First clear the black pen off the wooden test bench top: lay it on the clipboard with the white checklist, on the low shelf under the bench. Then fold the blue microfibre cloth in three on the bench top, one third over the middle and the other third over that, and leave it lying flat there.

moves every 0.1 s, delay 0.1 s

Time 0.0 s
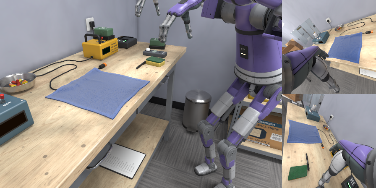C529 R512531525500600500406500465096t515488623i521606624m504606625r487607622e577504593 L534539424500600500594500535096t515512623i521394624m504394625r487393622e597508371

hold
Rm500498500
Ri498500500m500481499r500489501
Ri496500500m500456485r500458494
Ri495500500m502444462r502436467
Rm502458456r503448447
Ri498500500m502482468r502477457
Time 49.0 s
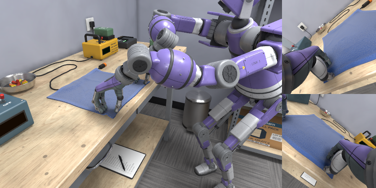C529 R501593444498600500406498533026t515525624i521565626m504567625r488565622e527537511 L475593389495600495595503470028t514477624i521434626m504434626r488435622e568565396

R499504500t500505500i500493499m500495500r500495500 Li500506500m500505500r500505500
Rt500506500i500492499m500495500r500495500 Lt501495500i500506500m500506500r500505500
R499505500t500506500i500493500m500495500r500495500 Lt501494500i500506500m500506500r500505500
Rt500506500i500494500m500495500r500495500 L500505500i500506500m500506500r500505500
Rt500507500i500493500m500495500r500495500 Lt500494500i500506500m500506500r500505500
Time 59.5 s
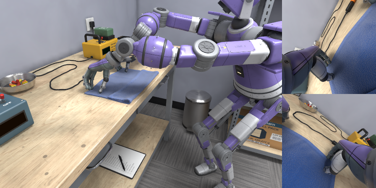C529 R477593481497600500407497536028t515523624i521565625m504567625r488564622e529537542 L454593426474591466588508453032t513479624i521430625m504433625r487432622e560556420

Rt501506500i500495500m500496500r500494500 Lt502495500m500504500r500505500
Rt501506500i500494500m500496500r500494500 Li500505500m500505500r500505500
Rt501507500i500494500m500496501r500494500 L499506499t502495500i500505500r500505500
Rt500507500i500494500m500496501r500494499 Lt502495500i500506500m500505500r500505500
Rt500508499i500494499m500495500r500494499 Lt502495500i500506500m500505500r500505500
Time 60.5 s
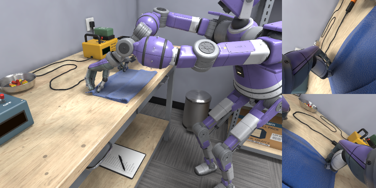C529 R477593481497600500407497536004t515534625i521552626m504553625r488547622e529537542 L454593426474591467588508453011t514469624i521438625m504447625r487449622e560556420

Rm500494499 Lt501494500m500505500
Rt501513497i499494498m500497498 L500505500t501494500i500499501
Rt503531488i498485493m501493495 Lt501492499i500499500
Rt506545477i497476488m501489493 Lt503480493i500509497m501507496r500498500
Rt507547472i497473485m501487492 Lt505464483i499519493m502512493r500499500
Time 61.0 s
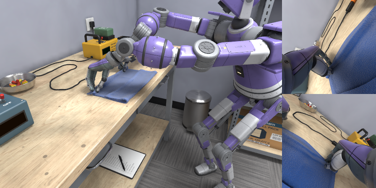C529 R477593481497600500407497536001t515534625i521550626m504550625r488547622e529537542 L454593427474590466588508454006t514465625i521438625m503451627r488453622e560556420

L499505499t508454472i499525489m502517490
Rt507546473m502488494 L499505499t507457473m503517490
Rm500487493 Lt507459474
hold
hold
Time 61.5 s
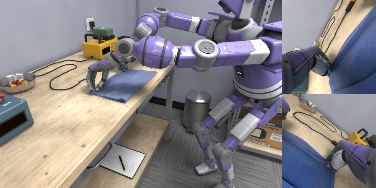C529 R477593481497600500407497536000t515537625i521551626m506549625r488547622e529537542 L454593426474591466588508453000t515460624i519443624m503450627r488452622e560556420

R500500501 L500499499
R502494500 L501493498502499499500
R505485498500499500500 L503485497504499499500e501491490
R508477497 L506477496505499498500e502485488
R512471495499499501500 L510470494506499497500e504483483
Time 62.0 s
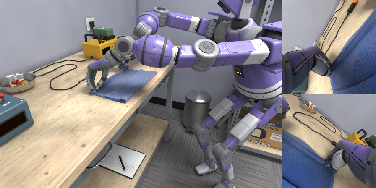C529 R477590480497600500407497536000t515537625i521551626m505549625r488547622e529536542 L454591426475592469589508454000t515460624i519443624m503450627r488452622e560554418

R515470493499499501500 L513470493508499496500e506485479
R521471490498499501500 L518470490510499496500e508489471
R526477487498499501500 L523476488511499496500e511495465
R530489486498498501500 L528487485512499495500e514505461
R530503485499498501500 L529502484511499495500e516515461
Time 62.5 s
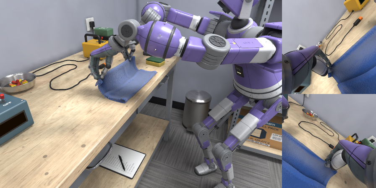C529 R487576476495600497406496534000t515537625i521551626m505549625r488547622e531529543 L463576422481596482590510457000t515459624i519443624m503450627r488452622e563548406

R528514486499499501500 L526515486510499496500e518521464
R525522487499499501500 L523524488509499496500
R520525491 L517526491507499497500
R515524493499499500500 L513524494506499498500
R510519496 L508518496504500499500
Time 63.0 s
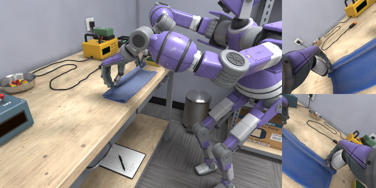C529 R501584469493600495405495532000t515537625i521551626m505549625r488547622e529532539 L476584416488599499591511460000t515459623i519443624m503450627r488452622e573560388

R507514497 L506514497502500498500
R503507498i497471484 L503507498501500499500
hold
hold
hold
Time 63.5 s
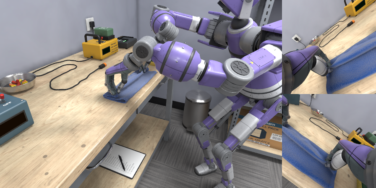C529 R503589468493600495405495531000t515537625i521551626m505549625r488547622e528534538 L478589415489599502591511461000t515459623i519443624m503450627r488452622e574562386

R501500500 L501501500
Rt505536481i498480490m500494496r499506501 Lt505468482i501514494m501510493r499495501
R502500499t501509496i500504500m499513501r498522502 L502501499t501496497i502495501m500489500r498481502
R503500498t500479501i500528501m499531502r499531502 L503500498t500525501i501476502m500472500r499471501
R504500498t500468500i500532499m500534500r500528500 L504500498t499534501i500473501m502464501r500469499
R504500498t501465500i499530497m501526499r502515498 L504500498t499535501i500476500m502473498r501481498
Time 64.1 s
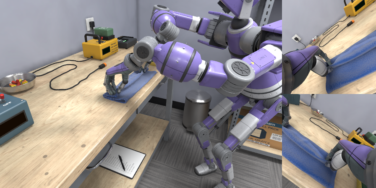C529 R504589468493600495405495531007t515538623i521559627m504562626r486566624e528534537 L479589415489599502591511461008t516460622i521436625m502440626r486435624e575562385

R503500499t500483499i500514498m501510499r501510498 L503500498t500517500i500490499m502488498r501490498
R504500498t500496500i500504500 L504500498t500505500i500498500m501498499
R506500497i500499501 L506500498
R508500496t500502500 L508500496t500499500r500499500
R511500495 L511499494
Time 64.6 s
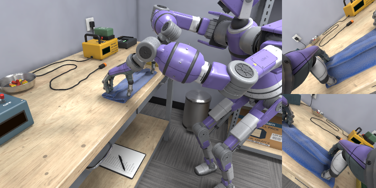C529 R506589467493600495405495531064t515507625i521586625m504586625r487585622e528533536 L481589414489599502591511461063t515493624i521414625m504414625r487415621e577563383

R513500494 L513499494
R515500493 L515500493
R516499492e501489489 L516501493
R518499492e503483486 L518500491
R519498492e502486487 L519498491
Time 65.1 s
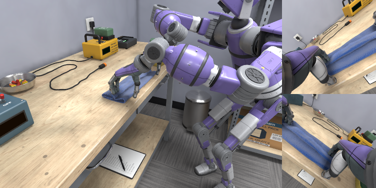C529 R513589463493600495405495531062t515508624i521585626m504586625r487585622e528532532 L488589411489599502591511461063t515492624i521414625m504414625r487414621e582565377

R516492494499499499500e502491493 L515491491500499500500
R511484498499498499500 L509484493500498499500
R508476503498497498500 L504475493500497499500
R507471506497495497500 L502470491500496498500
R505467508497494497500 L500467489500495498500
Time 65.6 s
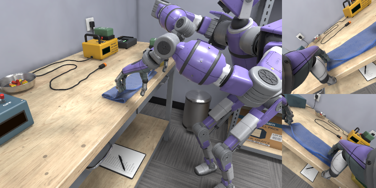C529 R521583462494600493404497529062t515508624i521585626m504585625r487585622e530525530 L495583407489599501592510463063t515492624i521414625m504414625r487414621e587563373

R503468509497494496500 L498467490500495498500e494476502
R502472508497495496500 L497470491500496499500
R502477507497496497500 L497476493500496499500
R501483505498497498500 L498483495
R501488504499498499500 L498488497499498500500
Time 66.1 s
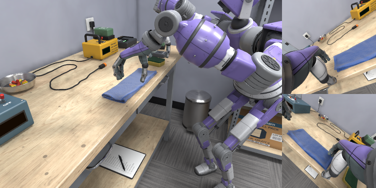C529 R523568465501599487402504520062t515508624i521585626m504585625r487585622e533521541 L494568402492600501595508471063t515492624i521414625m504414625r487414621e584553374

R500494502 L499495498
L500498499500499500500
L500500500
hold
hold
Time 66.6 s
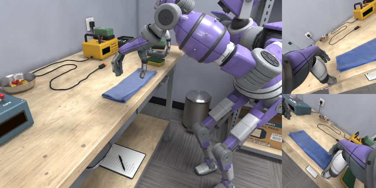C529 R523564466502599486402505518062t515508624i521585626m504585625r487585622e534520543 L494564401492600500596507473063t515492624i521414625m504414625r487414621e584551374

hold
hold
hold
hold
hold
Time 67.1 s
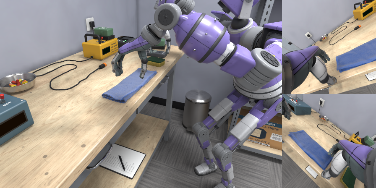C529 R523564466502599486402505518062t515508624i521585626m504585625r487585622e534520543 L494564401492600500596507473063t515492624i521414625m504414625r487414621e584551374

hold
hold
hold
hold
hold
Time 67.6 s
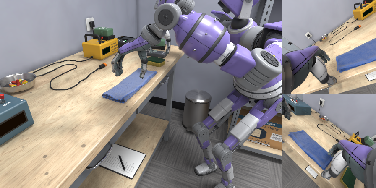C529 R523564466502599486402505518062t515508624i521585626m504585625r487585622e534520543 L494564401492600500596507473063t515492624i521414625m504414625r487414621e584551374

done
